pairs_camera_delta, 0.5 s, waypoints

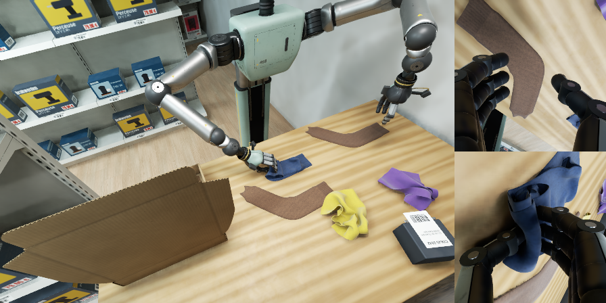R 207 79 942, 82 41 39, 56 -52 -64, 10, tips 0 -12 143, 23 14 146, 0 16 146, -23 14 145. L 673 -154 864, 12 66 74, -41 72 -56, 50, tips 0 35 145, 23 -33 147, 0 -33 146, -23 -33 147. Base. Camera 805, -12 -66 -74

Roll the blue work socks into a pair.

R: position x=+2 y=-2 z=-2 rotation rx=-0.1 ry=-2.7 rz=+1.4 grip=-10 thumb thumb_x=+0 thumb_y=+6 thumb_z=-2 index index_x=+0 index_y=-4 index_z=-1 middle middle_x=+0 middle_y=-6 middle_z=-2 ring ring_x=+0 ring_y=-3 ring_z=+0 | L: position x=+0 y=+0 z=+0 rotation rx=+0.0 ry=-0.1 rz=+0.1 thumb thumb_x=+0 thumb_y=+0 thumb_z=+0 index index_x=+0 index_y=+0 index_z=+0 middle middle_x=+0 middle_y=+0 middle_z=+0 ring ring_x=+0 ring_y=+0 ring_z=+0 | base forward=+0 left=+0 turn_left=+0.0
